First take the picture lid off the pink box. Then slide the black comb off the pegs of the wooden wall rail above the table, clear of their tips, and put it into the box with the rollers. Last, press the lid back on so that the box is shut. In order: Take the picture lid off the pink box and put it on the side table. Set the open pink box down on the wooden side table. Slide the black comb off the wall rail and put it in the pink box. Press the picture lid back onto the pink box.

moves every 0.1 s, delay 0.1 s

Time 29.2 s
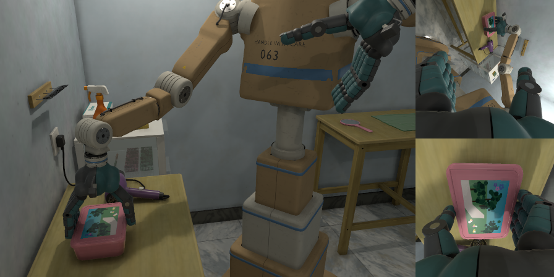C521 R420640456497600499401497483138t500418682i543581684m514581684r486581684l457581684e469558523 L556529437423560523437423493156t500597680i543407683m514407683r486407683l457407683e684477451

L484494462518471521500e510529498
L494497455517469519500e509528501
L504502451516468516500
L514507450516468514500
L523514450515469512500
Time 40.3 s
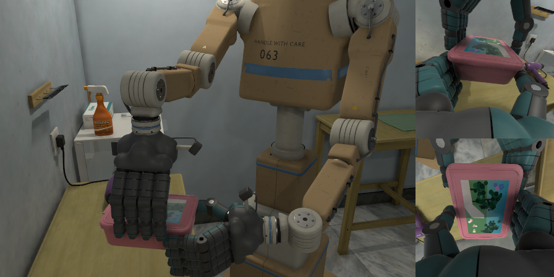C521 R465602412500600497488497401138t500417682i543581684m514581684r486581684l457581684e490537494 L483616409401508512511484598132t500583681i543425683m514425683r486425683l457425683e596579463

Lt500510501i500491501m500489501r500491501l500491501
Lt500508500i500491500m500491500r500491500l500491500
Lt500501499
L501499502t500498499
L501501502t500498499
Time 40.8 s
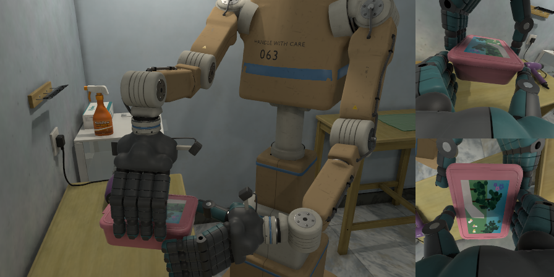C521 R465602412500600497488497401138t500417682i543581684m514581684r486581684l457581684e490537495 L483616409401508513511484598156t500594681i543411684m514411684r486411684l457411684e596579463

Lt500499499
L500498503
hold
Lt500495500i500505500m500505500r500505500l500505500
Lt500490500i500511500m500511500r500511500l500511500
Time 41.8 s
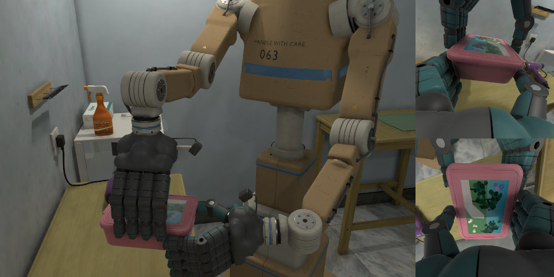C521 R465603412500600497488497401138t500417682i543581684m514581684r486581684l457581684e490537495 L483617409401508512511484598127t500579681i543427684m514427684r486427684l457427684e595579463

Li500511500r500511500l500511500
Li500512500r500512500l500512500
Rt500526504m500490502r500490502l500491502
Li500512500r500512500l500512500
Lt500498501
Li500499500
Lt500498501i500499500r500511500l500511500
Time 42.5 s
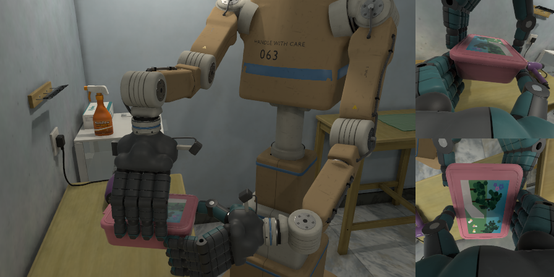C521 R465603413500600498489498401138t500417681i543581684m514581684r486581684l457581684e490537495 L484617409401508512511483598131t500588680i543431684m514431684r486431684l457431684e595578463

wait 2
Lt500498501
hold
Lt500493502i500501500m500501500r500501500l500501500
Lt500482504i500506500m500506500r500506500l500506500
Lt500471505i500511501m500511501r500511501l500511501
Lt500470505i500514501m500514501r500513501l500513501
Lm500515501
Lt500475504i500515501m500513501
R501496503
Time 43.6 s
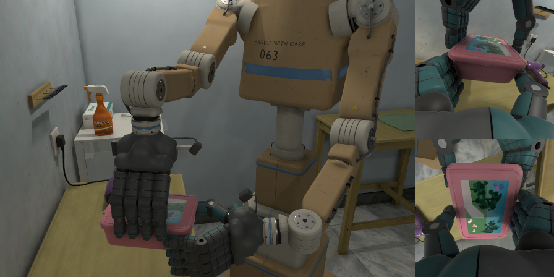C521 R465602413500600498488498401138t500417681i543581684m514581684r486581684l457581684e490537494 L483617409401508512510483598125t500581681i543430684m514430683r486430684l457430684e595579463

R501492503 Li500516501
R501488504
R500486504
R500484504
R501482507498500500500
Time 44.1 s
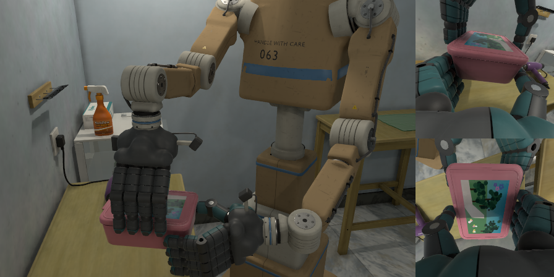C521 R465598413499600497488497401138t500418681i543581684m514581684r486581684l457581684e489537495 L484617409401508512511483598125t500581681i543430684m514430684r486430684l457430684e596579463

R501480511497501501500
R501485519495505501500
R501492527494509500500
R501500534493513499500
R501503537492515499500
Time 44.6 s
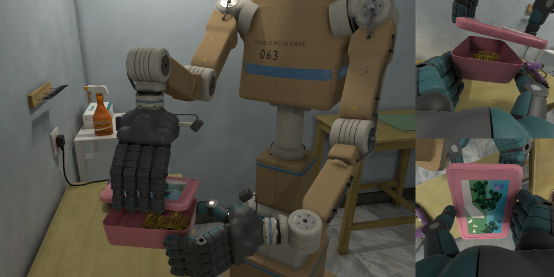C521 R465591421497599488478487403138t500418682i543581684m514581684r486581684l457581684e491555506 L484617409401508513511484598125t500581681i543430684m514430684r486430684l457430684e595579463

R501506538492516500500
R501506538492517500500
R501506538492516498500
R500505538492515497500
R500505537493515496500
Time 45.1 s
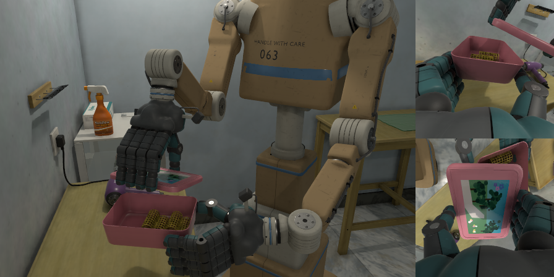C521 R466594441492596472451471418138t500418682i543581684m514581684r486581684l457581684e500576525 L484617409401508513511484598125t500581681i543430684m514430684r486430684l457430684e595578462

R500506537494516496500
R500508537495517496500
R500512534496516496500
R500518530499517495500
R500524527502517494500
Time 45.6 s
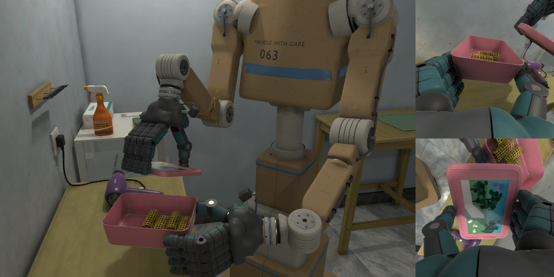C521 R466598459488592464427467441138t500418682i543581684m514581684r486581684l457581684e508586542 L483617409401508513511484598125t500581681i543430684m514430684r486430684l457430684e595578462

R500528521504516493500
R500532517506516493500
R500533514508516493500
R501535513508516493500
R501538509509515494500
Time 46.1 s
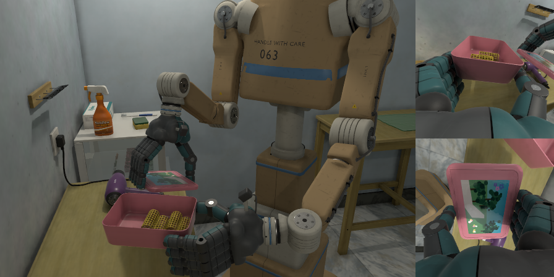C521 R466616469491597477408483465138t500418682i543581684m514581684r486581684l457581684e511588547 L483617409401509512511484598125t500581681i543430684m514430684r486430684l457430684e595578462

R501543505510513495500
R501544498511510496500
R501543494510507497500 L501498501
R501537495507504498500 Lt500477504m500514501
R501531498503502499500
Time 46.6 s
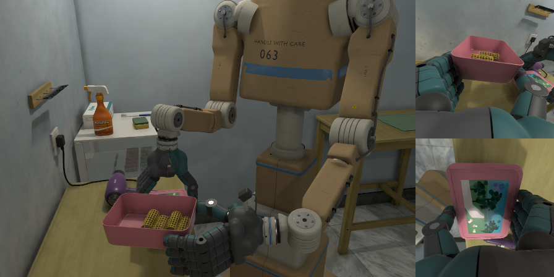C521 R466640470497600498402497482138t500418682i543581684m514581684r486581684l457581684e508586542 L483617409401509512511484598125t500581681i543430684m514430684r486430684l457430684e595578462

R500521500
R500513501
R501509501
R501507501
R501503501
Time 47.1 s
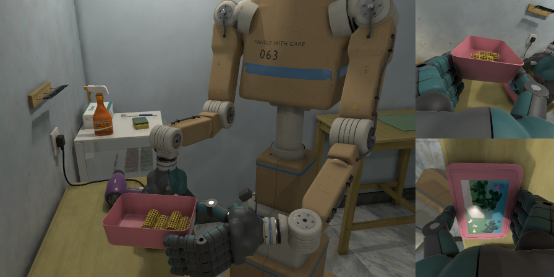C521 R466650469498600500401498483138t500418681i543581684m514581684r486581684l457581684e507585542 L483617409401509512511484598125t500581681i543430684m514430684r486430684l457430684e595578462

R500502501500500501500
hold
hold
R500500501t500513503i500494501m500495501r500495501l500495501
R500498501t500501500i500501500m500501500r500501500l500501500
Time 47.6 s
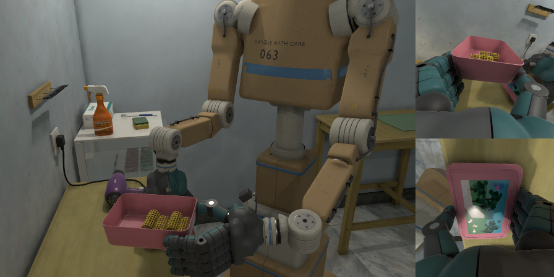C521 R466650469499600500401499483138t500418681i543581684m514581684r486581684l457581684e506585542 L483617409401509512511484598125t500581681i543430684m514430684r486430684l457430684e595578462

Rt500499500
Rt500499500i500502500m500502500r500502500l500502500
Rt500498500i500502500m500502500r500502500l500502500
R501497501t500498500i500502500m500502500r500502500l500502500
R501486502499500501500t500492501i500504501m500504501r500505501l500505501
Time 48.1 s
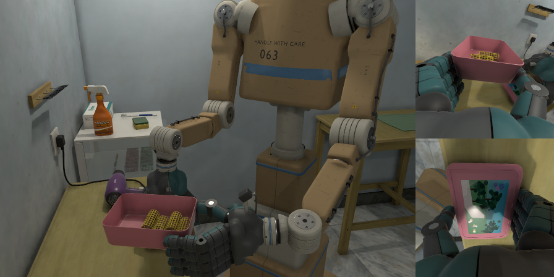C521 R466650469498600500401498483144t500414681i543584684m514584684r486584684l457584684e507586542 L483617409401509512511484598125t500581681i543430684m514430684r486430684l457430684e595578462

R501473503498499501500t500490500i500505501m500505501r500505501l500505501
R501460505495496502500t500492500i500506500m500506500r500506500l500506500
R501452507492492503500i500505499m500505499r500505499l500505499
R500448506490489504500
R500446501490486505500
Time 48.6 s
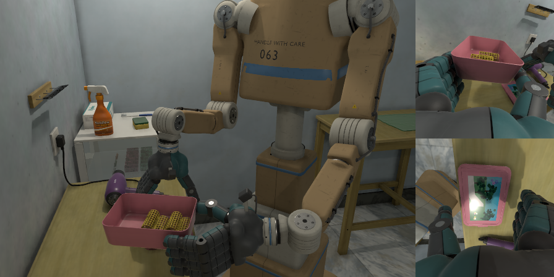C521 R466632471494599489403492476156t500404681i543592684m514592684r486592684l457592684e511588547 L483617409401508513511484598125t500581681i543430684m514430684r486430684l457430684e595578462

R500447494492484506500
R500447488493484506500
R500448485493484507500
R500450484493483508500
R501455481493482509500
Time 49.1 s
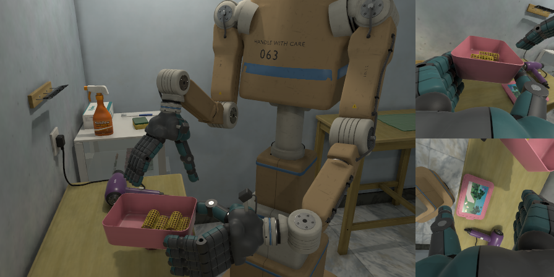C521 R465604465488595471416475452156t500404681i543593684m514593684r486593684l457593684e509586542 L483617409401509513511484598125t500581681i543430684m514430684r486430684l457430684e595578462

R501462477494482508500
R500473471498483507500
R499482467502484506500 Lt500478504i500517501m500515501
R499491464506484505500
R499497464509485504500
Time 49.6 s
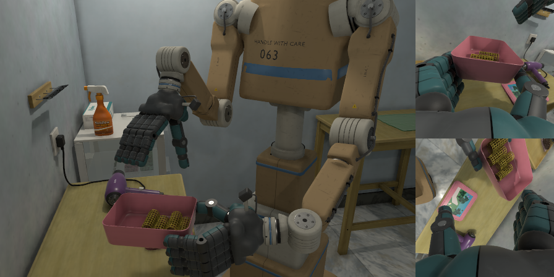C521 R465590450487592463440463429156t500404681i543593684m514593684r486593684l457593684e502578529 L483617409401509512511484598125t500581681i543430684m514430684r486430684l457430684e595578462

R500499463511485502500
R499499464511485500500
R499499465513485499500
R499498467514485499500
R499499468511486499500
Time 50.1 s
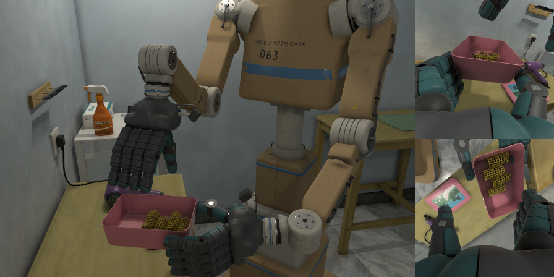C521 R464591429495599484465483408156t500404681i543593684m514593684r486593684l457593684e491558508 L483617409401509512511484598125t500581681i543430684m514430684r486430684l457430684e595578462

R499502469507487499500
R499504472505488499500
R499504476503490499500
R499503484501494500500
R499500495499498500500
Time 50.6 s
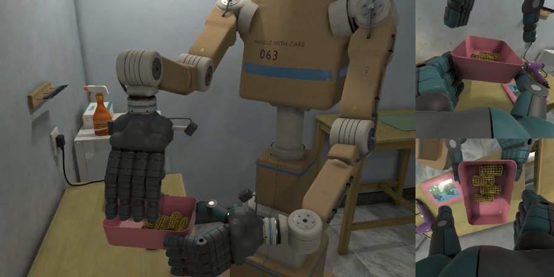C521 R463593413500600499487499401156t500404681i543593684m514593684r486593684l457593684e488533494 L483617409401509512511484598125t500581681i543430684m514430684r486430684l457430684e596579463

hold
hold
hold
R501507504
R502514504500499500500
